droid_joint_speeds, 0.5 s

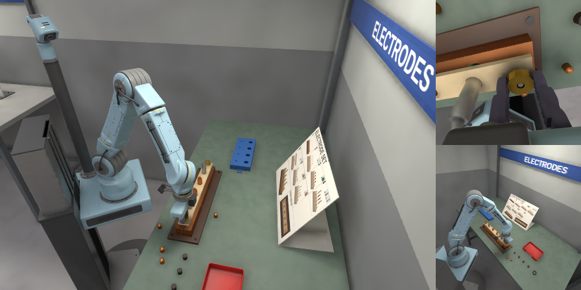R joints 41 23 -21 123 3 42 -45, 278 -341 952, 0 0 -100, -59 -81 0, 28. Torso joints 514. Base. Camera 129 -1042 1734, 31 77 -56, 92 -38 -1

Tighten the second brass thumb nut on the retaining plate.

[-0.43, 0.17, -0.60, -0.10, 0.40, 0.18, 1.74, 1.00, 0.000, 0.000, 0.000, 0.000]
